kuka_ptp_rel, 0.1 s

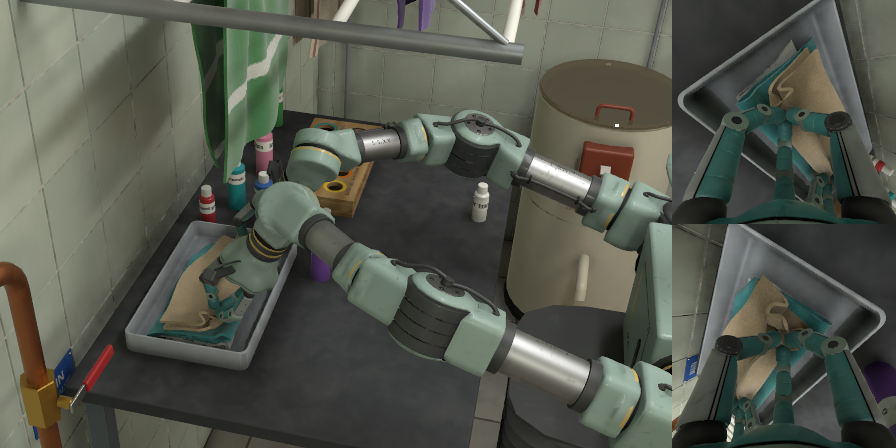R joints 106 13 -99 54 -119 88 17, 736 -114 55, 47 -1 -88, -88 1 -47, 5, tips 0 -12 144, 8 4 142, -9 4 143. L joints 109 3 -108 45 -107 82 19, 738 46 55, 48 0 -88, 88 -2 48, 3, tips 0 11 144, 8 -3 143, -8 -3 143. Torso joints 54. Base. Camera 327 1129 1027, 17 -80 -57, -97 -23 3

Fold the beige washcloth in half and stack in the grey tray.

R: PTP_REL {A1 0.07, A2 -0.75, A3 -0.30, A4 -1.71, A5 0.82, A6 1.43, A7 -1.88}
R: GRIP(20.0)
L: PTP_REL {A1 -0.23, A2 -1.09, A3 -0.14, A4 -2.92, A5 1.07, A6 2.04, A7 -2.95}
L: GRIP(22.1)
